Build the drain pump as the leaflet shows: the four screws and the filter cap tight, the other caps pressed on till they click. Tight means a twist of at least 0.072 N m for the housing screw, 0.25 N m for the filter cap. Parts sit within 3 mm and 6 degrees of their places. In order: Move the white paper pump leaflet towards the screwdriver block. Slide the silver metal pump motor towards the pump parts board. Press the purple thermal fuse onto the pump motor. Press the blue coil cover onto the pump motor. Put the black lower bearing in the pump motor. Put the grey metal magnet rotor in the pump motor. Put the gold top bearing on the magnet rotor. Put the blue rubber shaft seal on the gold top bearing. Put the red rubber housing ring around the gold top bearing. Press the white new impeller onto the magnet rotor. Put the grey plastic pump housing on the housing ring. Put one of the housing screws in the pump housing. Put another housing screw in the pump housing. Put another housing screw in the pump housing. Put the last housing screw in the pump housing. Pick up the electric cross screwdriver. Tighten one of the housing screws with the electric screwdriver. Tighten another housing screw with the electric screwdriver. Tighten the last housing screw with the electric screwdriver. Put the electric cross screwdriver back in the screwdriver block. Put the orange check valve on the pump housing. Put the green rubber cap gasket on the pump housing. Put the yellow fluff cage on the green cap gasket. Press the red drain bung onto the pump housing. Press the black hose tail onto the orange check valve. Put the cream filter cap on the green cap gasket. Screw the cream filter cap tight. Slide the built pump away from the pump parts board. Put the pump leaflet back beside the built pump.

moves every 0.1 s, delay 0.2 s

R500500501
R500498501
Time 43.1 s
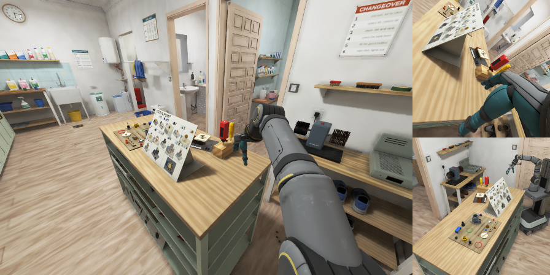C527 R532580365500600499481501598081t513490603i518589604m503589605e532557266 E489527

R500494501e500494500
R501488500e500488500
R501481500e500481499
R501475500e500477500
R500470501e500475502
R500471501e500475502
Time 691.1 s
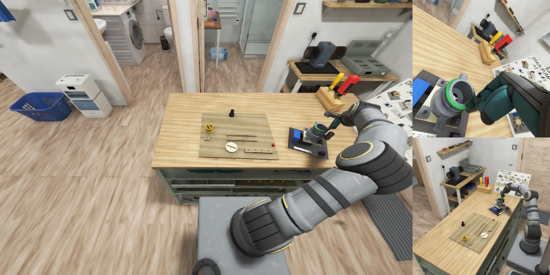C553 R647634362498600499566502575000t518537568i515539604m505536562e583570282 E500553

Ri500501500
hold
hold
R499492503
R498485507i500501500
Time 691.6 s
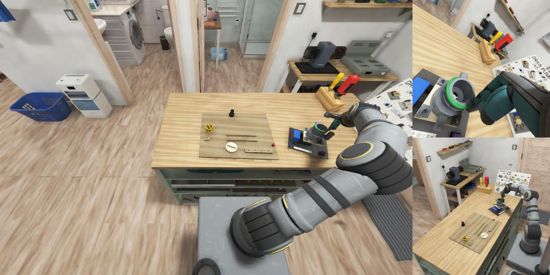C553 R648635361498600499566502575000t518537568i515538604m505536562e583570282 E500553

R497480515
R495481522i500501500
R494484523i500501500
R494488519
R496492510i500501500
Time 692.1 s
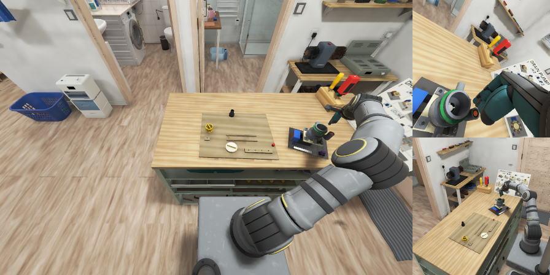C553 R646628367498600499566502575000t518537568i515538604m505536562e582571284 E500553

hold
hold
Ri500501500
R500500501
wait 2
Ri499504501
Rt499500506i499511503m500500503
Rt498494524i499526505m500502518
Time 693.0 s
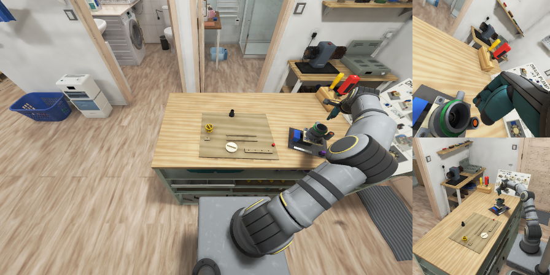C553 R645626371498600499566502575000t518537568i515537604m505536562e582572288 E500553

Rt496474535i501536503m499519535
Rt496458528i503541498m500547537
Rt497460513i505528497m500545523
Rt499477501i505517496m502531507
Rt499489498m501515500
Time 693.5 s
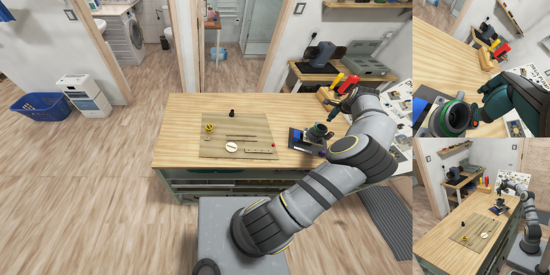C553 R645626371498600499566502575037t514515603i515572608m503555599e582572288 E500553

hold
Ri500501500
R495500501t500505501i500493501m500497499
R481502502501501500500t500511501i500487501m500490499
R464504504501503500500t500512501i500486501m500489500e483479493
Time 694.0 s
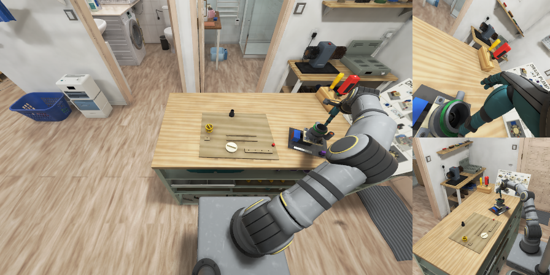C553 R645626371498600499566502575081t512490603i520589604m505589606e582572288 E500553

R450505505500504500500t500512500i500489500m500488500
R442506506500504500500t500511500i500489500m500488500
R438507508500504500500t500512500i500489500m500488500
R437508509500504500500t500512500i500488500m500488500
R437508508499504500500t500511500i500488500m500488500
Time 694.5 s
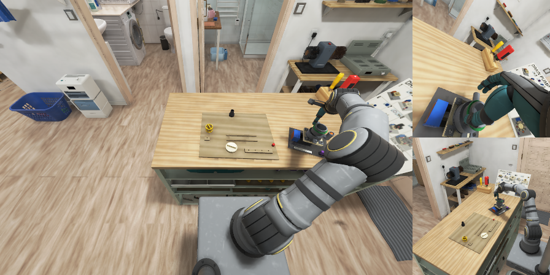C553 R632627372499600500569501572057t513504605i520572606m505575605e574564286 E500553

R438508507499505500500t500510500m500488500
R437507507500505501500t500510500i500494500m500495500
R437507507500505501500t500504500i500496500m500495500
R436508508500504500500t500504500e479494503
R436508508499504500500t501504499i500496499m500497499
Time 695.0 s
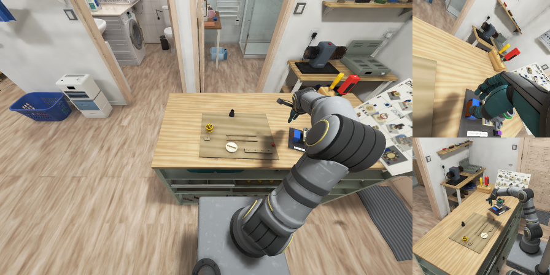C553 R601631375499600500574501567020t512522605i520555606m505556605e559556287 E500553

R435509509500504500500t500502500i500500499m500499500
R435509508500505500500
R436509507500505500500i500501500
R437508507500505500500
R437508507500504501500
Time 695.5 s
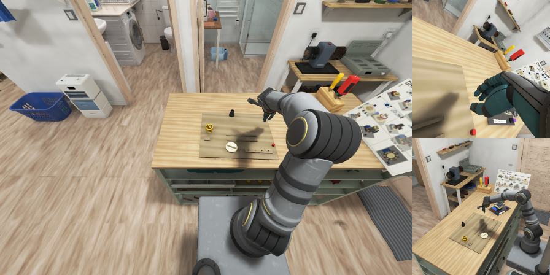C553 R572635379499600500578501562013t513526605i520552605m505553605e549555290 E500553

R436508507500504501500
R437508507500504500500
R437509508500505500500
R438509508500505500500e482518524
R439508507500505500500
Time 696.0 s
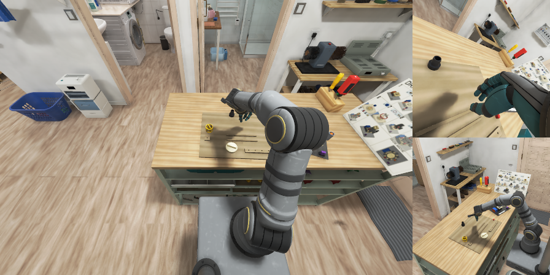C553 R547638381498600501582501557014t513526605i520552605m505553605e541557296 E500553

R442508506500506500500
R446510505500506500500
R452512505
R459514505
R469516505
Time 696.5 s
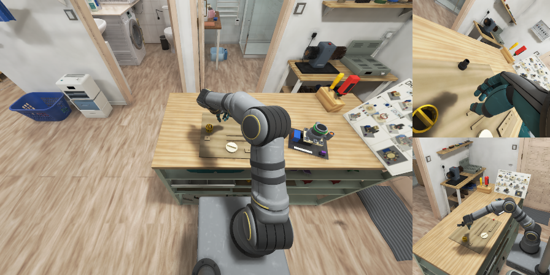C553 R517643384499600500587501549014t513526605i520552605m505553605e531566307 E500553

R479516505500500501500
R490510503
hold
hold
R501500500
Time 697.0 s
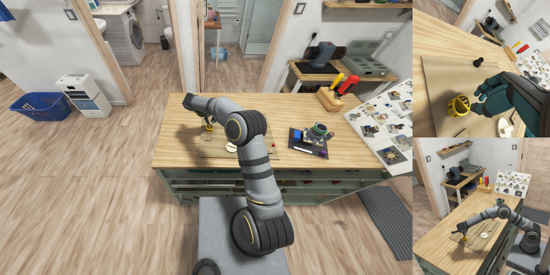C553 R504649386499600500588501547014t513526605i520552605m505553605e524574312 E500553

hold
R500502500
R499509501500501500500
R498515502500502500500
R498519503500502500500
R498519503500502500500
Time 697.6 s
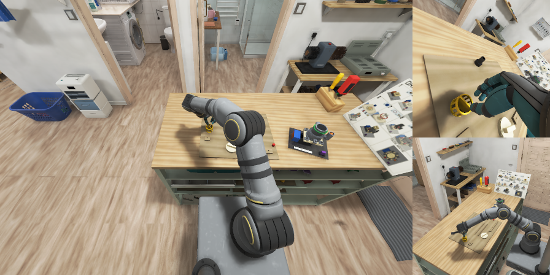C553 R503651387499600500588501547014t513526605i520552605m505553605e523575312 E500553

R500516502
R501512501
R501507500
hold
hold
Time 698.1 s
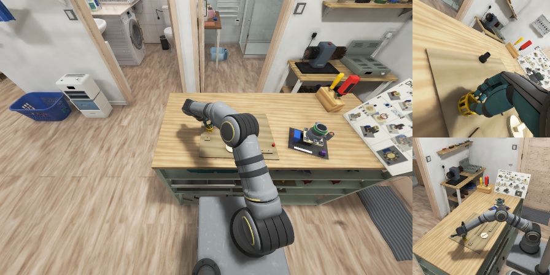C553 R503658388499600500589501545013t512527605i520552605m505551605e521580315 E500553

Ri500501501m501502501
hold
Rt501504500i500498501m500498501
R501502500t500505500i500495500m500496501
Rt500505500i500494500
Rt500505500i500493500m500497500
Rt500505500i500497500m500501500
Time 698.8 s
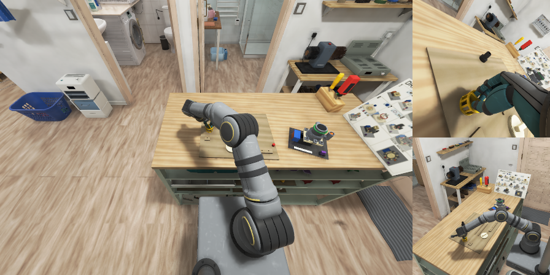C553 R502659387499600500589501545004t513531605i520548606m505548605e521580315 E500553

R501498500t501504498i499497498m500498499
R501495500t501507497i498495497m500496498
R501491500t501511495i498494496m499494497
R501486500i499495498m499495498
R501482500m499495498
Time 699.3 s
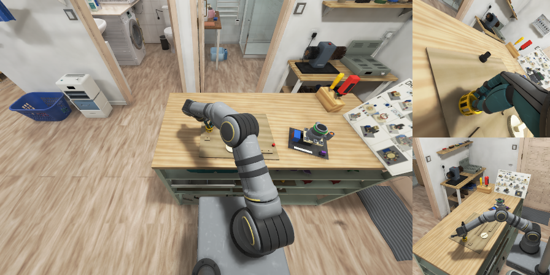C553 R502658387499600500589501545001t512533605i520545606m506547605e521580315 E500553

R501479500
R501480500i499494498
R501483499
hold
R501495500
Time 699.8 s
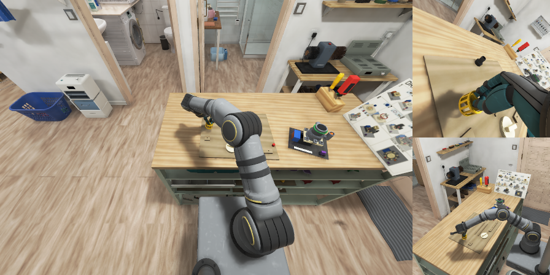C553 R502650387499600500589501545000t512534604i520546606m505546605e522577313 E500553

hold
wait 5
R502500499
hold
hold
R501499500
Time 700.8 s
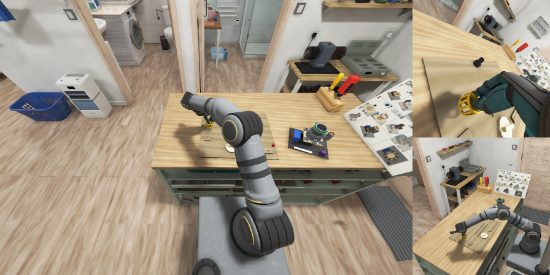C553 R503649387499600500589501545000t512534604i520545606m505546605e522576312 E500553

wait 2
R506494500e507497500
R515487498
R530481496
R546479493
R557481491
